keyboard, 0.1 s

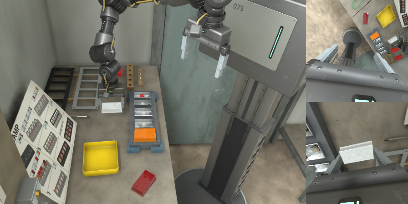R -144 895 977, 0 100 0, -99 0 -13, 90. L 161 426 657, 0 100 0, -70 0 71, 110. Base. Camera 967, 4 66 75, 100 -6 0

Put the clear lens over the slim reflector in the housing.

R> d7 r6 w3 e1 x6
